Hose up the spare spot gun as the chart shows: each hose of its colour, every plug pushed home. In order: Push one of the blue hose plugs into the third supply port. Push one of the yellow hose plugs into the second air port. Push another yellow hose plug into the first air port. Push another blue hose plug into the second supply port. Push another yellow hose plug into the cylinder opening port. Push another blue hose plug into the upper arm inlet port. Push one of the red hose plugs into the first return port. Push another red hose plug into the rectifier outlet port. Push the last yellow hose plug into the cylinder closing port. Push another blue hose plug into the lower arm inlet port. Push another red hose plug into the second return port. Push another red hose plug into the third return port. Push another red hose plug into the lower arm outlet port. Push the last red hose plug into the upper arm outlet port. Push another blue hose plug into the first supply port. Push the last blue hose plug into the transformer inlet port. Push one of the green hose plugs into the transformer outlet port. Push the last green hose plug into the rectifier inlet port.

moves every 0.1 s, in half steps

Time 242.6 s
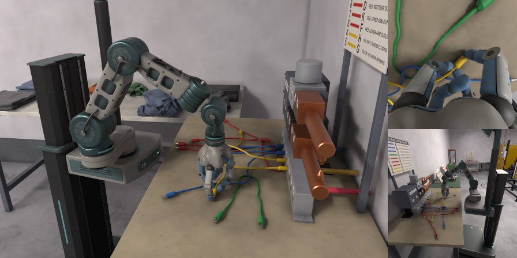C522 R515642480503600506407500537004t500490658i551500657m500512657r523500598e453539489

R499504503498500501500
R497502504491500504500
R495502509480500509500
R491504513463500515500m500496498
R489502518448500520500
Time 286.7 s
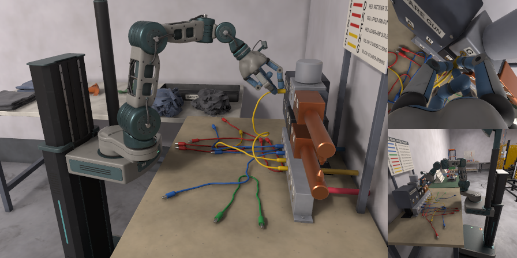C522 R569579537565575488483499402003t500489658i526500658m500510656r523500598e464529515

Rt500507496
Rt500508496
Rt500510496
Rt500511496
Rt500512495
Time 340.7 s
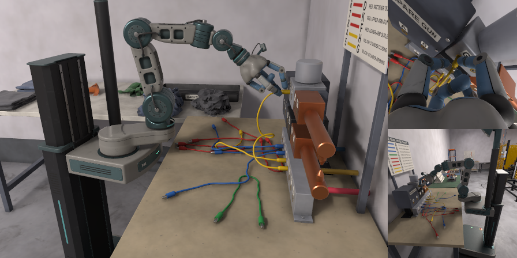C522 R572580535573567488483500401021t500478656i528500657m500518657r523500598e452529548

Rt500500501m500504501
Rt500503500
hold
hold
hold
R492494502
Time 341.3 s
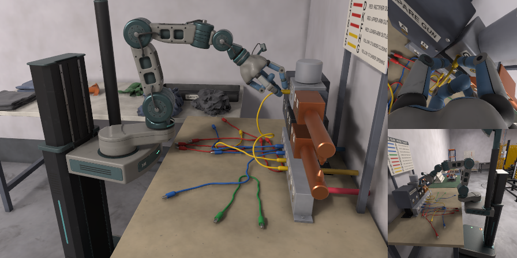C522 R572580535573567488483500401026t500478657i528500657m500523658r523500598e452529548

R481486502
R469472504
R457464502502498504500
R448468498501494513500
R445478486502492523500
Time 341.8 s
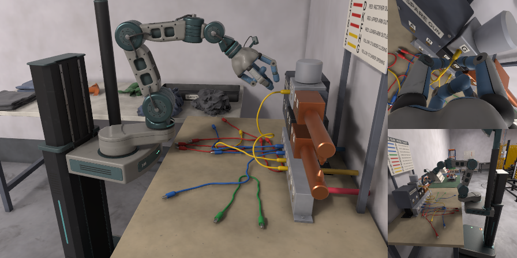C522 R562573536571569489485500401026t500478657i528500657m500523658r523500598e444531548

R448496473504486538500
R450512464505482548500
R453522456504480551500
R457522460502480547500
R469518470500484538500
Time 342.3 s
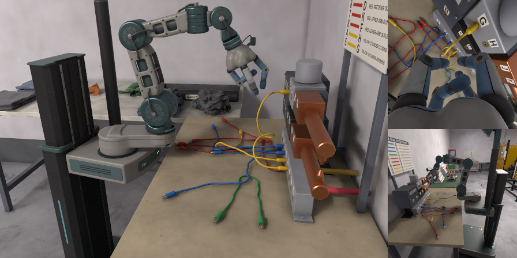C522 R549576528541591500501500400026t500478657i528500657m500523658r523500598e452530539

R480514481501490526500
R491508491500496513500
R497502495
R498500501501500502500
hold
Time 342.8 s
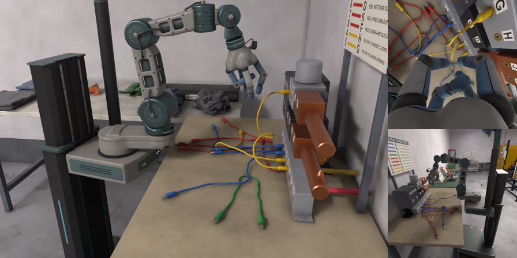C522 R546578525530595501505500400026t500478657i528500657m500523658r523500598e457529536

hold
hold
hold
R500502496500498500500
R501504493498492501500
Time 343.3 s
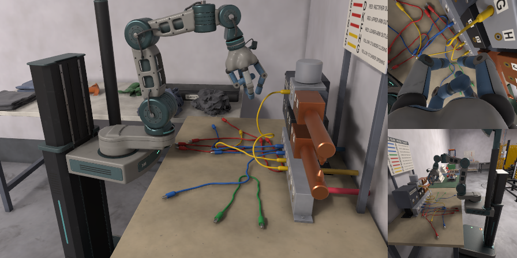C522 R545578525530595502506500400026t500478657i528500657m500523658r523500598e457529535

R499506489496486500500
R500508485494482501500
R498510481494476501500e502500481
R500514476492470502500e503500472
R498518472490466502500e502500471
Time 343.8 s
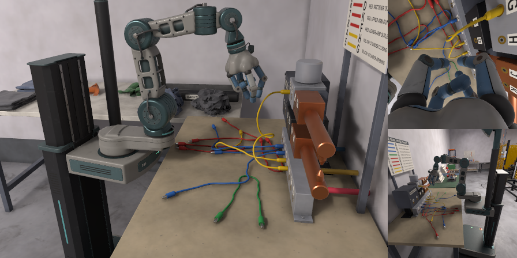C522 R545580521529596502522495403026t500478657i528500657m500523658r523500598e457529532

R495520471490460502500e501500469
R494520468490456502500e500498467
R490522460488452503500e498498463
R488526459486446504500e495498460
R485528458486442502500e492500460
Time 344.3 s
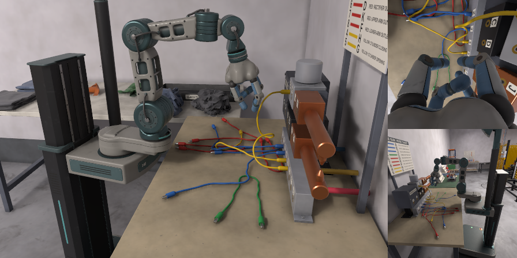C522 R543587511524597503563486424026t500478657i528500657m500523658r523500598e457528523

R482528456486440502500e490500459
R477530456486436502500e487500458
R473532455486432504500e485498458
R468534455486430504500e482498457
R464534455486428504500e479500459
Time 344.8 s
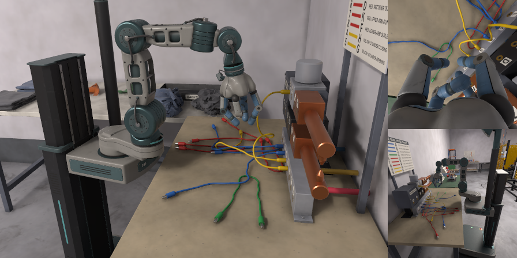C522 R537595500520598504595482475026t500478657i528500657m500523658r523500598e454528512

R459536455486426504500e475500461
R456536459486424504500e473500462
R453536460486424504500e471500465
R449534462488424503500e468500469
R446534465489422505500e467500471
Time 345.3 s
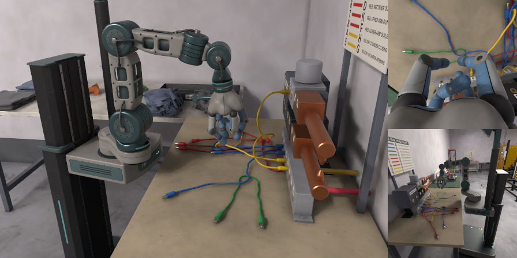C522 R524605489514599503589486544026t500478657i528500657m500523658r523500598e446528502

R444534469489424505500e466500474
R441534472489426505500e463500477
R441532477491426504500e463500482
R442532480494428505500e465500486
R443530482494432505500e468500488
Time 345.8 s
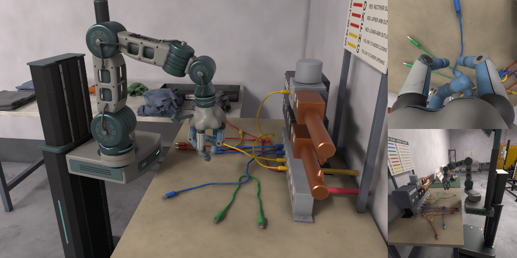C522 R509614482507600502540495591026t500478657i528500657m500523658r523500598e437528496

R445528486494434505500e467500491
R444526489494436505500e469502495
R447526491496440506500e470502496
R453524493496446506500e473502499
R456520496498450505500e476500500
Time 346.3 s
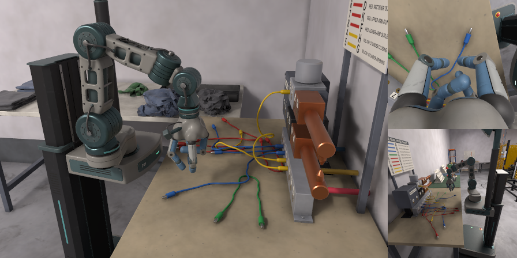C522 R494621479502600500485500599026t500478657i528500657m500523658r523500598e429528495

R459516497498454505500e477500502
R462516498498460505500
R469514499497466504500
R476512500499472503500
R478508501500478504500
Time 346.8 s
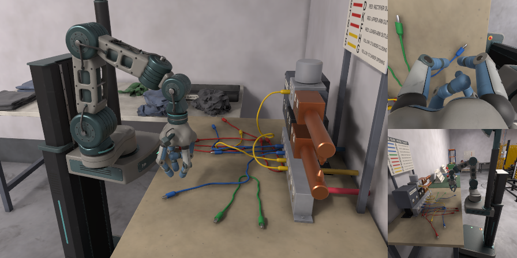C522 R486625478499600498453501588026t500478657i528500657m500523658r523500598e423528496

R485506500499482503500
R491504500501488502500
R494502501
hold
hold
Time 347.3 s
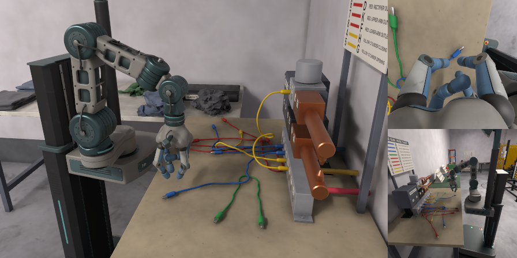C522 R483626478497600498443500582026t500478657i528500657m500523658r523500598e422528496

R500500500
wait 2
R500504500
R500512500
R500522500
R502530499
R500534500
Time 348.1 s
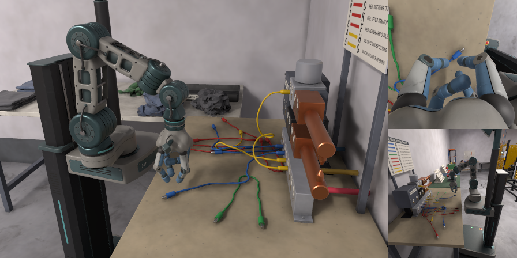C522 R483631478497600499443499582026t500478657i528500657m500523658r523500598e425528495

R500534500497500499500
R500526500
R500518500
hold
R500502500
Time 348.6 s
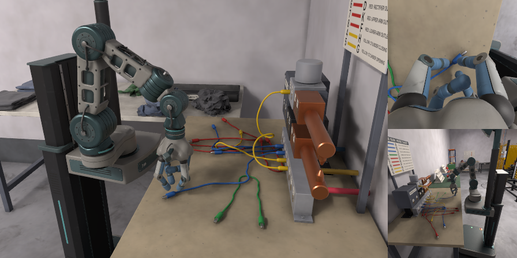C522 R483637478497600497443500582026t500478657i528500657m500523658r523500598e428529495

hold
hold
Rt500504500i510500500m500495500
hold
Ri510500500
Ri511500500
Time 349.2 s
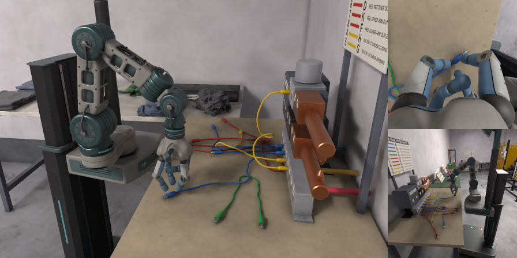C522 R483637478497600497443501582018t500481657i538500658m500518658r523500598e428529495

hold
hold
hold
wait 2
R500506500
R501510502e503506496
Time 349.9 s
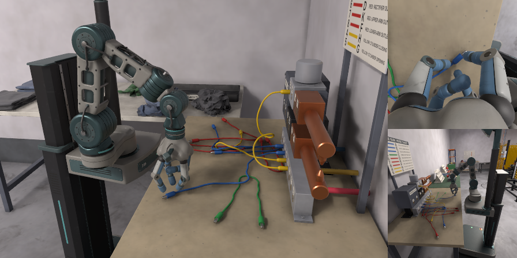C522 R483637478497600497443501582017t500482657i545500658m500518658r523500598e428529495

R501516502e507508497
R499520503502502499500e514506496
R501522502e511502495
R500516500e510504498
R497510499500500500500e507502497
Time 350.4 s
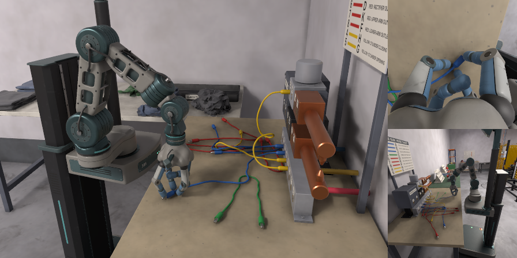C522 R483642478497600498444500583017t500482657i546500658m500518658r523500598e431530494

R500508500i499500500e507502497
Re504502498
Ri497500500
R503504501i496500500
Ri495500500
Ri494500500
Rt500509500i496500500m500488496
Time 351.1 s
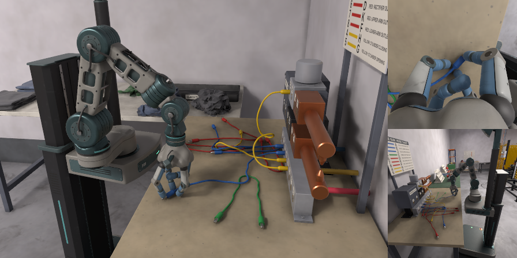C522 R482642478496600498444500583017t500482657i546500657m500518658r523500598e432530494

Ri496500500
Ri495500500m500489496
Rt500504500m500489496
Rt500505499i494500500m500488495
Rt500507498i493500500m500487495
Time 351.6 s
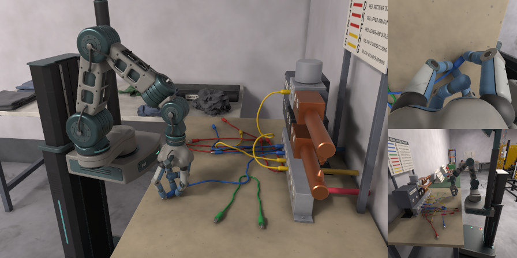C522 R483642478496600498444500583004t500488659i546500658m500511657r523500598e432530494

Rt500509497i492500500m500485492
Rt500511495i492500499m500483490
Rt500513493i491500498
hold
hold
hold
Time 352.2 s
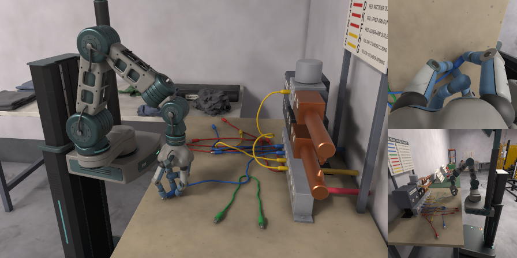C522 R483642478496600498444500583003t500489659i545500658m500511657r523500598e432530494

R503506501496500506500
R504504503489500518500
R506504504478500534500
R507502506468500546500t500503497i502500500m500487492
R510502507463498553500t500504496i507500501m500484491
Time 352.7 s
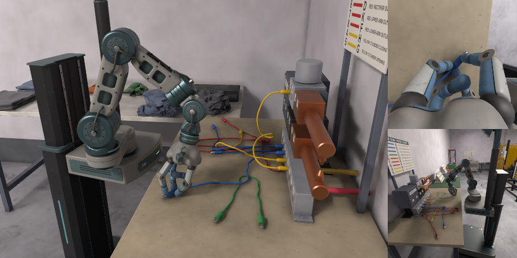C522 R483643478475595484444499583003t500489659i540500657m500511657r523500598e447533496

R510500507465498552500t500506494i508500501m500483490
R507500506471500542500t500509493i503500500
R503500505480500527500t500512493m500484490
R501500502489500514500t500516493m500484490
hold
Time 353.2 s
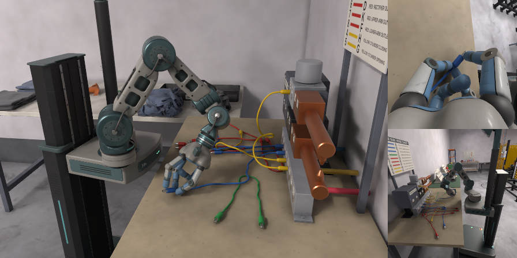C522 R484642479447577465444500583003t500487657i546500657m500508656r523500598e472540505

R500500500
hold
hold
Rt500505499i493500502m500488493
Rt500507498m500484490
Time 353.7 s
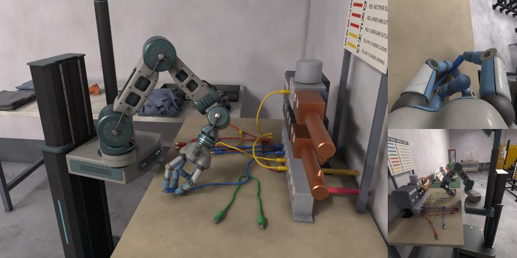C522 R484642479447577464444500583003t500488658i544500658m500510657r523500598e473540505

Rt500509497i492500502
Rt500511496i489500500
Rt500512494i489500499m500484490
Rt500513493i488500499
hold
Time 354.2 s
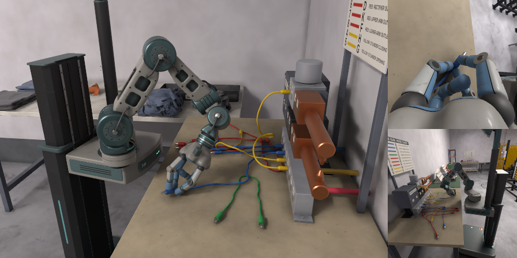C522 R484642479447577464444500583003t500490659i530500659m500512657r523500598e473540505

hold
hold
R500492500
R500480500
R500466500500504500500
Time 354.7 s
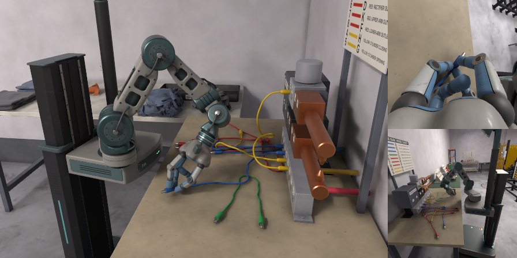C522 R484639479447577465444500583003t500490659i528500659m500512657r523500598e472539505

R503454501501510497500
R506450504505522491500
R510452507507536486500e466490474
R511458508508550483500e456496467
R511464510508560479500
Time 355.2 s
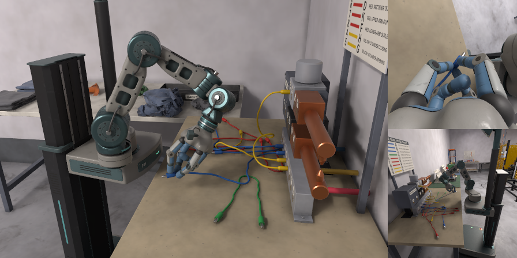C522 R486628481449584485472500596003t500490659i528500659m500512657r523500598e463536500

R512464512506564475500
R514464511503566472500
R513464514499566474500
R511464515497566475500
R511462515495566476500
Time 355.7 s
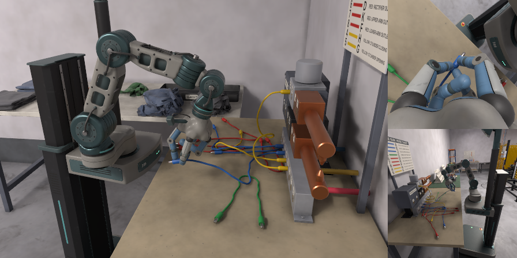C522 R490619486466594507525502597003t500490659i528500659m500512657r523500598e445534492

R512464516493568477500
R518464520494570483500
R524460524497570488500
R530458526499570494500
R531458528502570499500
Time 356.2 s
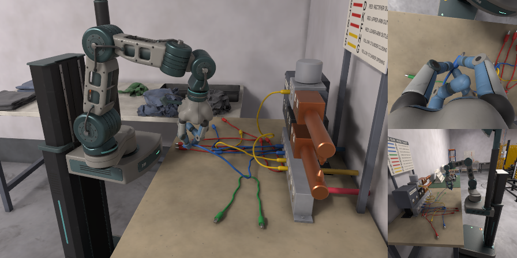C522 R496607492488598516581500558003t500490658i528500659m500512657r523500598e436530492

R532458527503570501500
R532458527503572501500
R531456530502572499500
R532456531502570499500
R533456529503570501500
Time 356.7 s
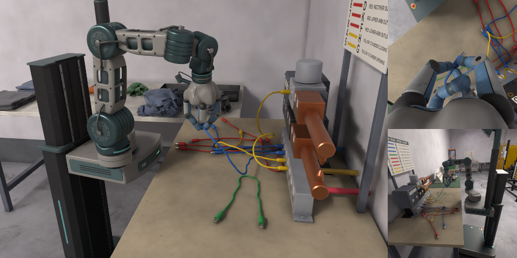C522 R505595499501598520600499497003t500490658i528500659m500512657r523500598e439528494

R532458527503570501500
R535460523504570500500
R538462520507568497500
R545470512514566491500
R548476504520566486500e480500500
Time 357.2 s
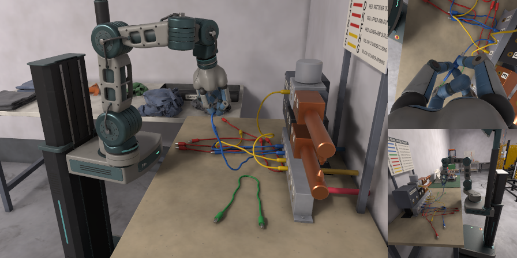C522 R516586504518596522579500439003t500490658i528500659m500512657r523500598e441528497

R552478498522564481500e466500503
R555480494520564477500
R556480496518562472500
R554482497514562469500
R554482497510564469500
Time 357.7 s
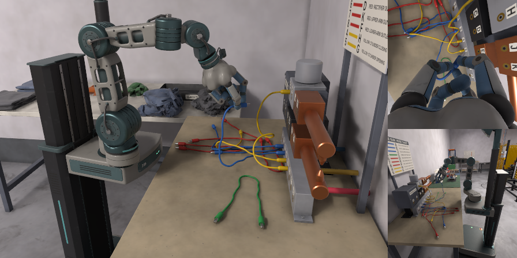C522 R532580503551584518532501405003t500490658i528500659m500512657r523500598e431529501

R556482498505564469500
R556484498501560469500
R554488497498554472500
R555494494497540479500
R557502494496526486500
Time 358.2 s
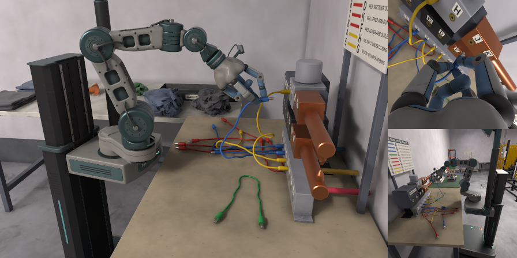C522 R548577502571570492487501401003t500490658i528500659m500512657r523500598e428532504

R553508491497514493500
R549508491
R536506492
R522506494
R509502496
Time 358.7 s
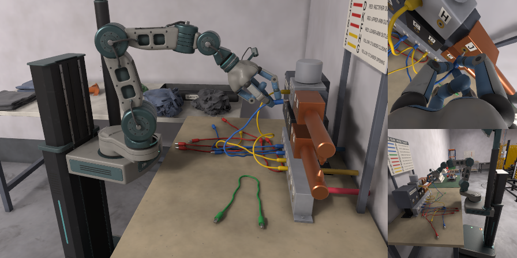C522 R558579501572569488483500401003t500490658i528500659m500512657r523500598e439530506

hold
R500500500499500498500
hold
hold
Rt500500498i494500498
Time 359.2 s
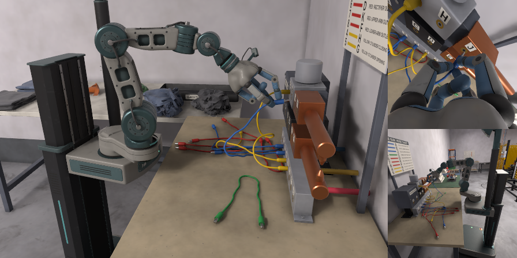C522 R558578501572568488483500401003t500490658i528500659m500512657r523500598e439530506

Rt500501497i490500496
Ri488500495
Rt500505496i488500494
Rt500508496i492500496
Rt500512496i497500499
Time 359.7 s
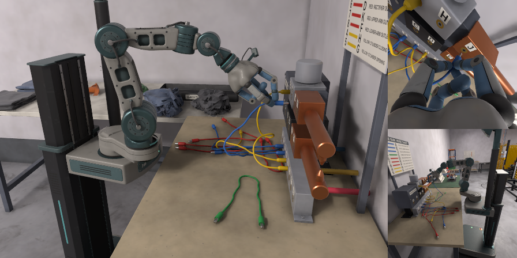C522 R558578501572568488483500401004t500487657i518500654m500509656r523500598e439530506

hold
hold
Rt500503499i509500504m500485491
Rt500504498i513500505m500486492
Rt500506498i516500506m500487493
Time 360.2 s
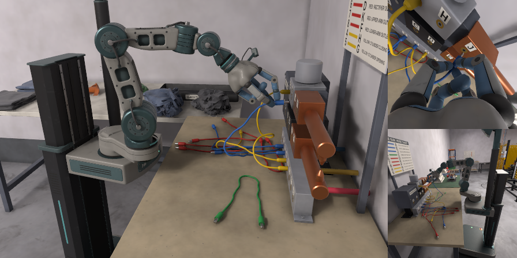C522 R558579500572568488483500401004t500488658i526500658m500511657r523500598e439530506

Rt500508497i515500504
Rt500509496i505500502
Rt500510495i499500498m500487493
Rt500511493i494500497
Rt500512492
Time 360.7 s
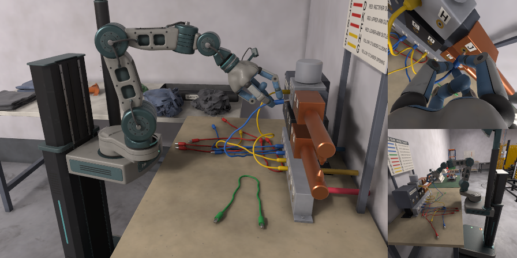C522 R558578500572568488483500401003t500489658i531500659m500511657r523500598e439530506

Rt500513491i496500498
Rt500515491
Rt500516490
Rt500518490
hold
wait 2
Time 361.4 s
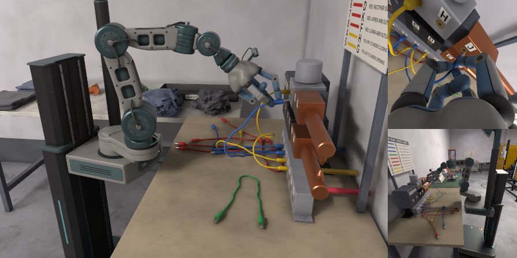C522 R558579500572568488483500401003t500489658i529500657m500511657r523500598e439530506

R506496499502500508500
R513492499504500518500
R517492499503498521500
R515494500502498519500
R509496500501500513500
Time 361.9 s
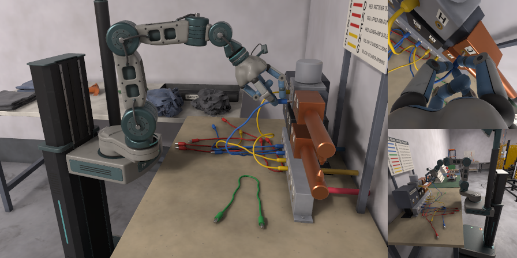C522 R560577500563577490484500401003t500489658i529500657m500511657r523500598e447528507

hold
hold
hold
R501504497
R505510496
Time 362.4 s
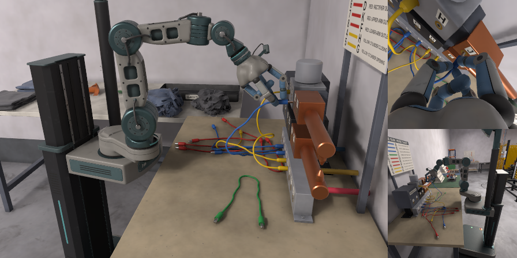C522 R561578500561579490484500401003t500489658i529500657m500511657r523500598e449528508

R506512495
R506512495
R506508495
R505504496
R505500497
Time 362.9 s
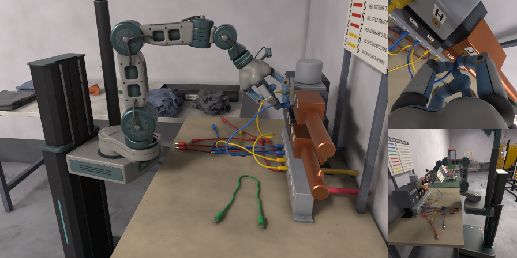C522 R563580499561579490484500401003t500489658i529500657m500511657r523500598e451528508

R504498500
hold
hold
hold
R506500499
R513498499
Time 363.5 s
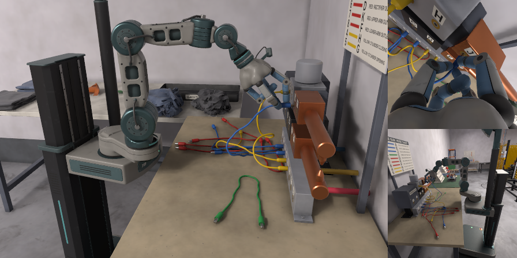C522 R563580499561579490484500401003t500489658i529500657m500511657r523500598e452528508

R519498498
R525500497t500502499
R527502496t500503499
R530498497t500504498
R531502496t500507497
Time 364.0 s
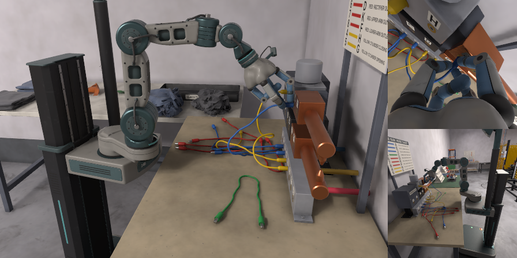C522 R567579498560579490484500401005t500487659i528500657m500510656r523500598e456528508

R525502497t500511495
Rt500515494
R524502500
hold
R525502497
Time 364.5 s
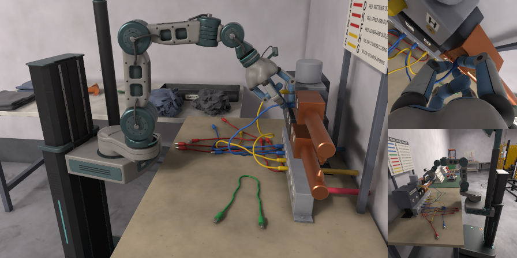C522 R567579498560580490484500401004t500489659i528500657m500512657r523500598e457528508

hold
R522502496
R517502499
R511502499
R502502499
R496502500
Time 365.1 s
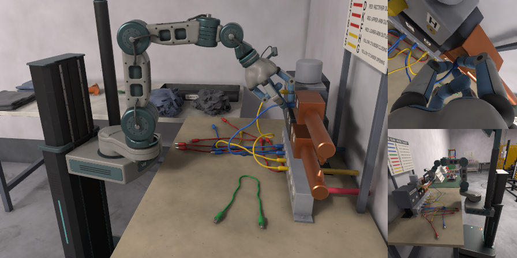C522 R567579499561579490484500401004t500489659i528500657m500512657r523500598e455528508

R492502502
R491502500t500502497
Rt500502496
Rt500503494
Rt500507493
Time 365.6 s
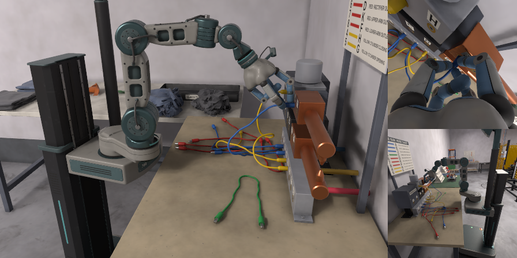C522 R566580498561578490484500401004t500487658i528500657m500509656r523500598e454528508

Rt500511493
Rt500501495m500508500
Rt500489497m500508500
Rt500489497i500500501
Rt500488503m500508500
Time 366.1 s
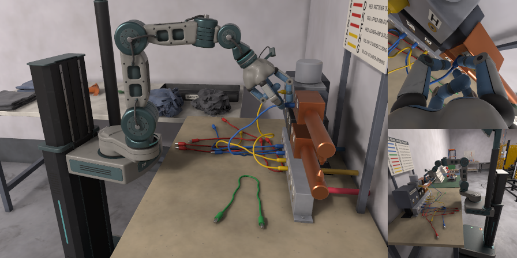C522 R565580499561579490484500401013t500482653i528500657m500514656r523500598e454528508

Rt500497503m500508501
Rt500501503m500506501
Ri500500499
Rt500502501
hold
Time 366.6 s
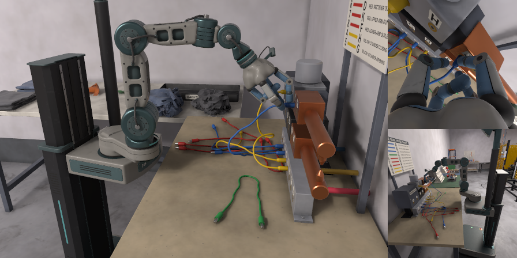C522 R565580499561579490484500401026t500477657i528500657m500522656r523500598e454528508

hold
R492490502t500501500
R484480503m500500501
R472464511501498502500
R463456520501494506500m500500501
